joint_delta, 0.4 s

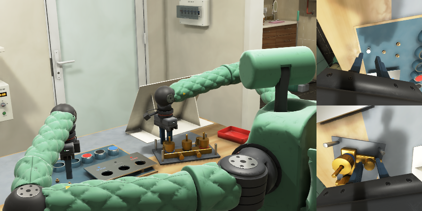R joints 110 55 -106 125 -81 84 0, 620 -212 50, 0 0 -100, 93 -36 0, 38. L joints 96 56 -85 113 96 -97 105, 709 271 88, 0 0 -100, 74 -68 0, 35. Torso joints 511. Camera -335 1214 737, 55 -79 -29, -83 -56 -3

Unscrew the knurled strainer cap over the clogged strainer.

R524496474499510486952500 L501500500500501499500500 T499
